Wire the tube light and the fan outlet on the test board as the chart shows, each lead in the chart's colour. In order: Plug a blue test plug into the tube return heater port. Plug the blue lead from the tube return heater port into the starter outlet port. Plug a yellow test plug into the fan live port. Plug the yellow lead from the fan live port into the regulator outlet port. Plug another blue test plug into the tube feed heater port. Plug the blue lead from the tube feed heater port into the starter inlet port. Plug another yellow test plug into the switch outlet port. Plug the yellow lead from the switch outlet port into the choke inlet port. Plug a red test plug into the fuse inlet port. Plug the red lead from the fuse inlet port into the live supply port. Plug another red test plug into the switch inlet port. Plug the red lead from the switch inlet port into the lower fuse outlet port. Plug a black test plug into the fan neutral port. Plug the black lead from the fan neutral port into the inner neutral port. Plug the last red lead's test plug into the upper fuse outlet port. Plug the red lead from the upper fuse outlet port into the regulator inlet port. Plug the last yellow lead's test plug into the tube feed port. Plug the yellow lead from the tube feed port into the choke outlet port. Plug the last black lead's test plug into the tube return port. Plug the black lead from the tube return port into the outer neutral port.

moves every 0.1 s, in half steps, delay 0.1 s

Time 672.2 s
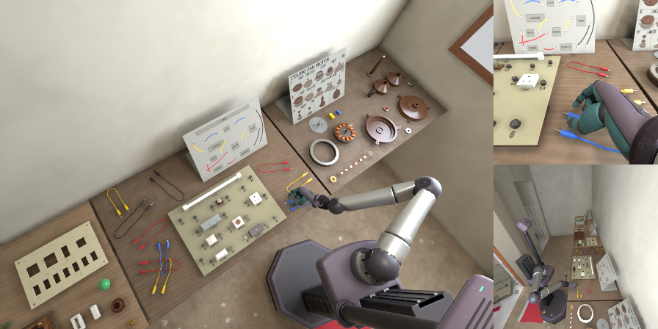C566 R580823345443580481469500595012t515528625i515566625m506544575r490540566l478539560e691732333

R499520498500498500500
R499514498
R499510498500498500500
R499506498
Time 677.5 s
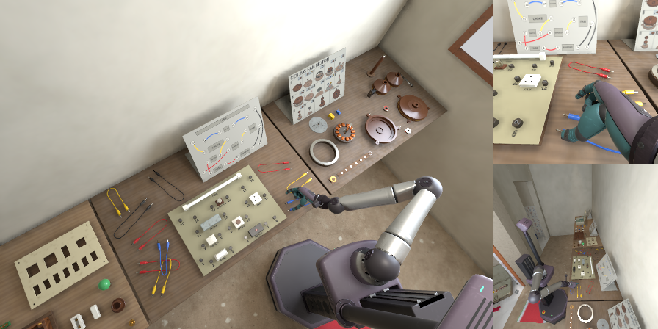C566 R580822345443580480468500595048t515504624i516590626m506543574r490540566l479539560e691730333

Rt500512484i499491486
Rt500509486i500490483
Rt501511491i501491489
Rt501511497i502490495
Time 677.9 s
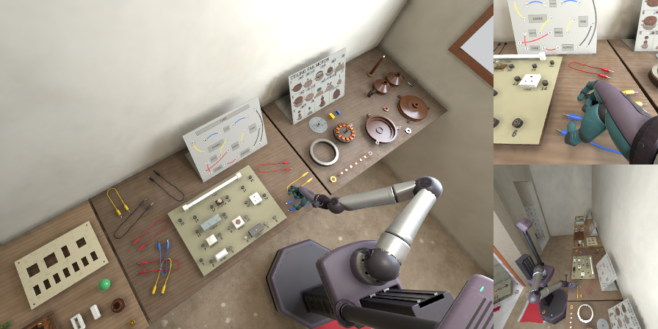C566 R580822345443580480468500595029t516517608i516578609m506543574r490540566l479539560e691730333

Rt501510499i501490499
Rt501508500i501494500
Ri501495500
Rt500496499i501497499r500500499
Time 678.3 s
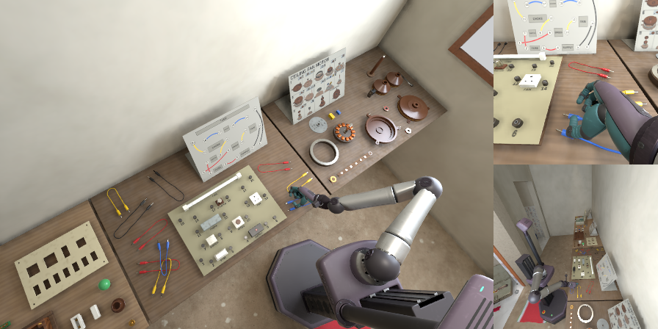C566 R580822345443580480468500595013t517528607i517568608m506543574r490540566l479539560e691730333

Rt500502497i502490496m500500498r500500497l500500498
Rt500500499i500499500m500500501r499500500l501500500
Rm500500501r500500501
Rt500503500i499499500m499500500r500500501l501500500
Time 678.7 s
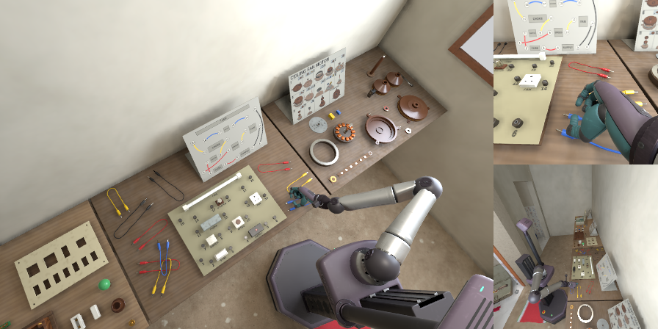C566 R580822345443580480468500595010t517528605i518563607m506543574r490540565l479539559e691730333

Rt500500501i499501501m499500500l500500501
Ri500501500
Rm500500501
Ri500501500
